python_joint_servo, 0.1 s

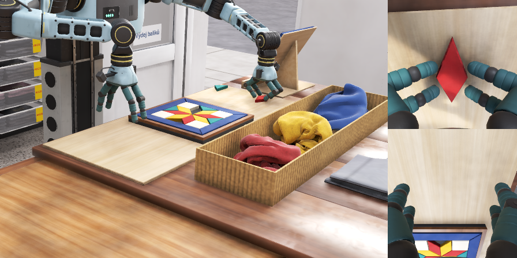R joints 69 72 -79 122 -100 86 48, 396 -276 101, 0 0 -100, -100 -2 0, 112, tips 19 -66 131, 19 66 131, -19 66 131, -19 -66 131. L joints 57 65 -74 87 -103 75 20, 475 387 9, 0 0 -100, 100 -4 0, 33, tips 19 25 110, 19 -24 109, -19 -24 109, -19 24 109. Torso joints 675. Base. Camera 1428 -1368 594, -55 77 -34, 80 60 5
right.servo_j([1.204, 1.256, -1.381, 2.123, -1.750, 1.495, 0.842])
right.gripper.move(0.112)
right.move_thumb(0.019, -0.066, 0.131)
right.move_index(0.019, 0.066, 0.131)
right.move_middle(-0.019, 0.066, 0.131)
right.move_ring(-0.019, -0.066, 0.131)
left.servo_j([0.988, 1.132, -1.288, 1.526, -1.804, 1.310, 0.347])
left.gripper.move(0.033)
left.move_thumb(0.019, 0.025, 0.110)
left.move_index(0.019, -0.024, 0.109)
left.move_middle(-0.019, -0.024, 0.109)
left.move_ring(-0.019, 0.024, 0.109)
torso.move(0.675)
base.move(0.000, 0.000, 0.000)

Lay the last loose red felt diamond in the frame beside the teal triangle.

left.gripper.move(0.024)
left.move_thumb(0.019, 0.021, 0.110)
left.move_index(0.019, -0.019, 0.109)
left.move_middle(-0.019, -0.019, 0.109)
left.move_ring(-0.019, 0.019, 0.109)
